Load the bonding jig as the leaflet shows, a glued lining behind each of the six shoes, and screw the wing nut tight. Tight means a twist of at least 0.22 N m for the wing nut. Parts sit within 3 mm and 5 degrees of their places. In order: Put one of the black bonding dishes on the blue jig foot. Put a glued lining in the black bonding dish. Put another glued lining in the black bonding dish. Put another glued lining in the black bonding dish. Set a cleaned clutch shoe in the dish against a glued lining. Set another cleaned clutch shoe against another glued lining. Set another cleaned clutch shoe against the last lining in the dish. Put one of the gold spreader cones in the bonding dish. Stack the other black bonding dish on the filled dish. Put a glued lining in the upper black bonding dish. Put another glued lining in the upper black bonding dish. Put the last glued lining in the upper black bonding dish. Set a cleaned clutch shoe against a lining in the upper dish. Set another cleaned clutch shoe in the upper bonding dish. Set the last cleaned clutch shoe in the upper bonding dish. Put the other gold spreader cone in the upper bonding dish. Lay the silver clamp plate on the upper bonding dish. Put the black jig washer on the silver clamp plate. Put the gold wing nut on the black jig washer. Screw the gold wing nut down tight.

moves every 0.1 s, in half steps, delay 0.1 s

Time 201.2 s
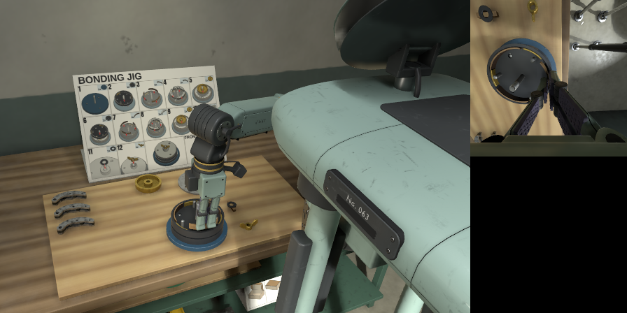C532 R489663436500600500537500407002e552621498

R501510498
R501508498
R501508498
R500506500
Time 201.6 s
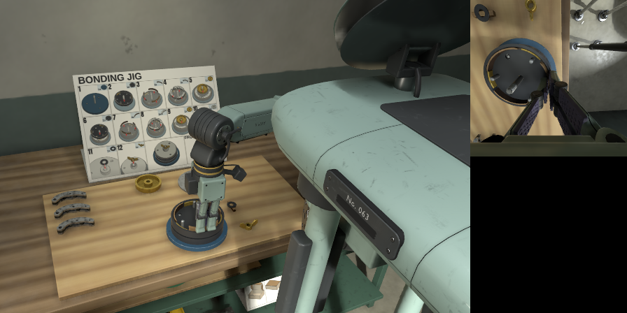C532 R489665436500600501536501407002e552622498

R500504500
hold
hold
hold
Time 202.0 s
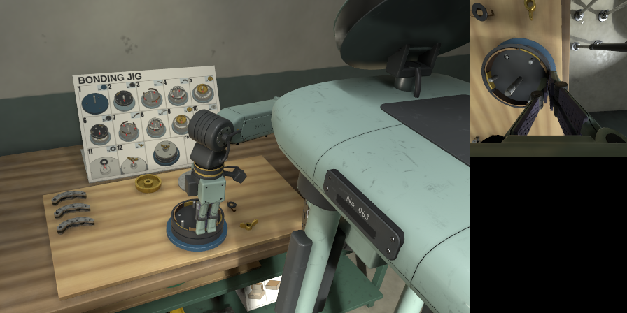C532 R489665436500600500536500407002e552623498

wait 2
R500500500502500501514
hold
R500500500500500500507
R500500500
hold
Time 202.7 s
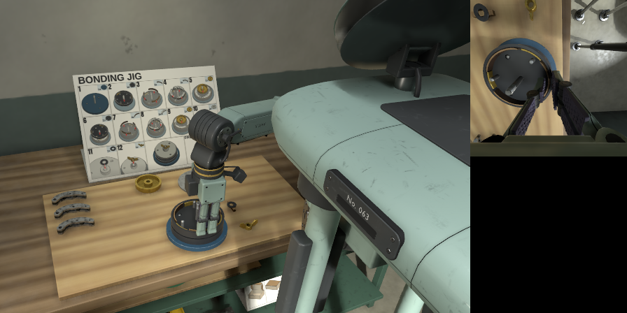C532 R489665436500600501536501407017e552622498

R500498500
hold
hold
hold
R503500499498494499503
